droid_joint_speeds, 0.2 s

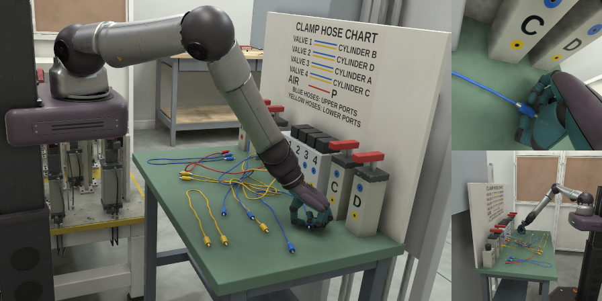R joints 62 79 39 90 44 -32 -75, 541 -309 858, 0 0 -100, 79 -62 0, 11, tips 17 29 106, 17 65 108, 6 43 74, -10 40 66, -22 39 60. Torso joints 846. Base. Camera -162 -1027 1393, 49 81 -33, 86 -50 7

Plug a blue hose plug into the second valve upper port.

[0.00, 0.00, 0.00, 0.00, 0.00, 0.00, 0.00, 0.96, 0.001, 0.028, 0.001, -0.002, -0.024, -0.002, 0.000, 0.000, 0.000, 0.000, 0.000, 0.000, 0.000, 0.000, 0.000, 0.000, 0.000, 0.000, 0.00]
